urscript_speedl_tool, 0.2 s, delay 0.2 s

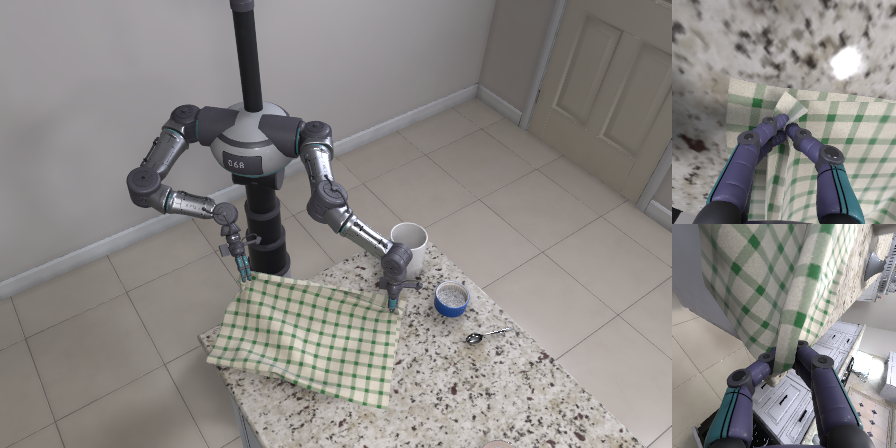R -224 1192 938, 31 65 -69, 36 -75 -55, 0, tips 0 -6 97, 8 4 99, -8 3 98. L 159 1234 878, 2 100 -9, -17 -9 -98, 0, tips 0 7 97, 8 -1 99, -8 -2 97. Camera 2186, 1 73 69, 100 -1 0

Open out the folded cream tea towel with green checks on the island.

speedl(in_tool([0.005, -0.042, 0.021, 0.08, 0.00, -0.01]), a=5) # right
rq_move(255) # right
set_thumb([0.000, 0.000, 0.000]) # right
set_index([0.000, 0.000, 0.000]) # right
set_middle([0.000, 0.000, 0.000]) # right
speedl(in_tool([0.003, -0.002, 0.042, 0.06, -0.03, 0.01]), a=5) # left
rq_move(254) # left
set_thumb([0.000, 0.000, 0.000]) # left
set_index([0.000, 0.000, 0.000]) # left
set_middle([0.000, 0.000, 0.000]) # left
